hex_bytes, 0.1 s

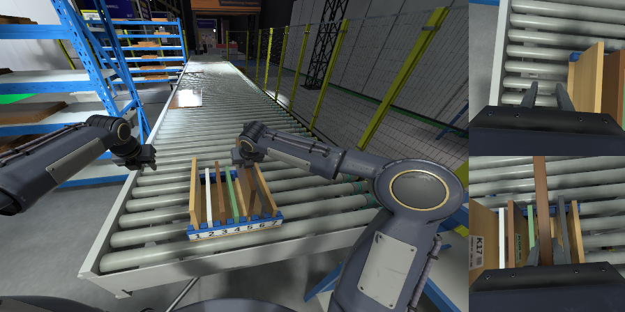R 39 416 490, -8 87 49, 99 0 17, 18. L -319 383 432, -7 91 41, 99 0 17, 34. Base. Head 0 37. Camera 837, 0 61 80, 100 0 0

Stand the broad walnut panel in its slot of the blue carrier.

7F17F6819800800800FFF800800800800800800B17800800800800800
